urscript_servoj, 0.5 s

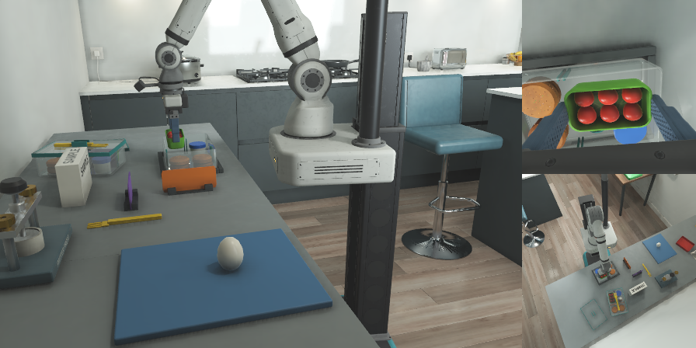R joints 1 19 129 -11 31 -2, 456 -29 90, 1 -10 -99, 18 -98 10, 89. Torso joints 552. Base. Camera 291 1267 383, -7 -95 -32, -100 7 -2
servoj([0.0175, 0.3361, 2.2545, -0.1926, 0.5446, -0.0337])
rq_move(48)
set_torso([0.552])
set_base([0.000, 0.000, 0.0000])

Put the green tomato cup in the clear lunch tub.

servoj([0.0325, 0.4110, 2.2563, -0.1948, 0.4728, -0.0409])
rq_move(51)
set_base([0.000, 0.000, 0.0004])
